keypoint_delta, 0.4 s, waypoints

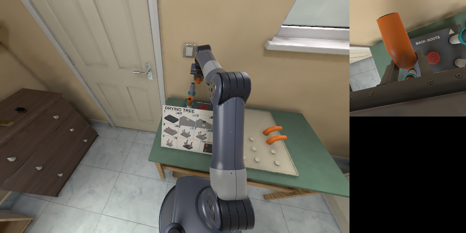R 163 455 707, 9 91 40, 98 0 -22, 37. Base. Head 10 51. Camera 769, 0 77 63, 100 0 0

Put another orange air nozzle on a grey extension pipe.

R473511516510500498490500502 B500500500
